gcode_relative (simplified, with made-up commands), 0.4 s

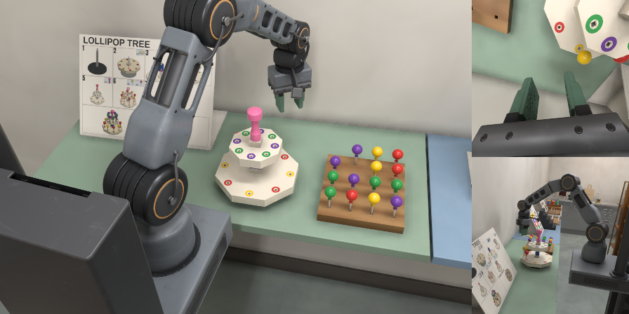R 530 -134 185, -1 -1 -100, -58 81 0, 39. Base. Camera -426 -391 894, 68 30 -67, 35 -94 -6

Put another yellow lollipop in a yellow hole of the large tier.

G91 G1 X-17.0 Y-103.3 Z-23.0 A-0.2 B0.7 C-15.7 S38.8
